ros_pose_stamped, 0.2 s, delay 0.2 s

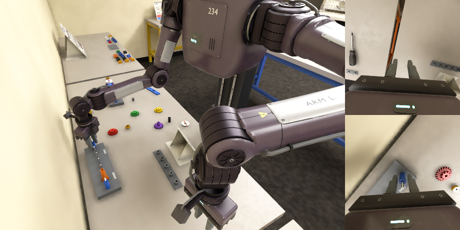R 534 -256 52, -1 1 -100, -77 -63 0, 28. L 430 344 211, 0 0 -100, 0 -100 0, 28. Base. Camera 630 475 699, -49 -63 -60, -79 61 0
right_pose: {position: {x: 0.5343, y: -0.2561, z: 0.0520}, orientation: {x: -0.904, y: 0.428, z: 0.005, w: 0.003}}
right_gripper: {position: 0.0277}
left_pose: {position: {x: 0.4299, y: 0.3438, z: 0.2108}, orientation: {x: 1.000, y: -0.001, z: 0.001, w: 0.001}}
left_gripper: {position: 0.0278}
base: {forward: 0.0000, left: 0.0000, turn_left: 0.000}

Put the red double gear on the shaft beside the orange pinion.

right_pose: {position: {x: 0.5339, y: -0.2557, z: 0.0585}, orientation: {x: -0.904, y: 0.428, z: 0.005, w: 0.003}}
left_pose: {position: {x: 0.4297, y: 0.3438, z: 0.2108}, orientation: {x: 1.000, y: -0.001, z: 0.002, w: 0.000}}
base: {forward: -0.0001, left: -0.0001, turn_left: 0.000}
